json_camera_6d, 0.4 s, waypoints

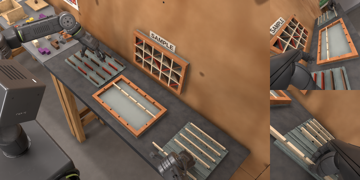R 171 289 1019, -1 63 78, 70 -55 45, 2, tips 13 33 104, 18 47 104, 3 47 102, -9 33 55, -17 33 50. L -195 -149 1219, 0 63 78, -97 -20 16, 81, tips 13 11 103, 20 -89 104, 6 -90 105, -8 -33 56, -18 -33 50. Base. Camera 995, 0 -63 -78
{"right": {"position": [0.171, 0.289, 1.019], "rotation": [-0.711, -0.551, 0.438, 0.703, -0.550, 0.451], "gripper": 0.002, "thumb": [0.013, 0.033, 0.104], "index": [0.018, 0.047, 0.104], "middle": [0.003, 0.047, 0.102], "ring": [-0.009, 0.033, 0.055], "little": [-0.017, 0.033, 0.050]}, "left": {"position": [-0.195, -0.149, 1.219], "rotation": [-0.261, 0.748, -0.611, -0.965, -0.204, 0.163], "gripper": 0.081, "thumb": [0.013, 0.011, 0.103], "index": [0.020, -0.089, 0.104], "middle": [0.006, -0.090, 0.105], "ring": [-0.008, -0.033, 0.056], "little": [-0.018, -0.033, 0.050]}, "base": [0.000, 0.000, 0.000]}

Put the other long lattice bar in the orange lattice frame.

{"right": {"position": [0.167, 0.269, 1.002], "rotation": [-0.710, -0.551, 0.438, 0.704, -0.549, 0.450], "gripper": 0.000, "thumb": [0.014, 0.045, 0.100], "index": [0.018, 0.041, 0.102], "middle": [0.004, 0.042, 0.099], "ring": [-0.009, 0.033, 0.055], "little": [-0.018, 0.033, 0.050]}, "left": {"position": [-0.194, -0.149, 1.220], "rotation": [-0.261, 0.748, -0.611, -0.965, -0.203, 0.163], "gripper": 0.081, "thumb": [0.013, 0.010, 0.103], "index": [0.019, -0.089, 0.104], "middle": [0.006, -0.090, 0.105], "ring": [-0.008, -0.033, 0.056], "little": [-0.018, -0.033, 0.050]}, "base": [0.000, 0.000, 0.000]}
